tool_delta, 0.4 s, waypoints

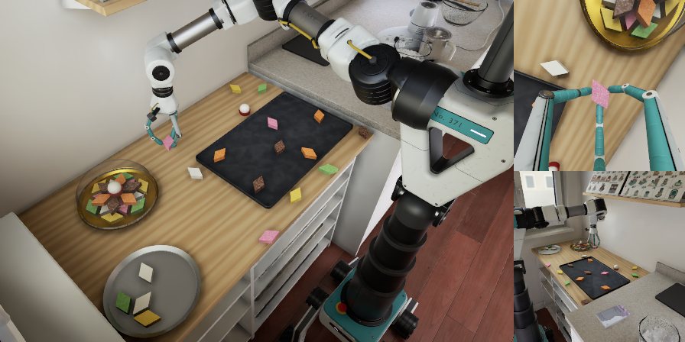R -293 832 885, -9 100 2, -69 -7 72, 35, tips 0 -22 199, 23 13 200, -20 12 199. Base. Camera 915, 0 74 67, 100 0 0

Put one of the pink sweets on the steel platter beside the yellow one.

R540400495499506489485t500504499i488494497m507499498 B500500501
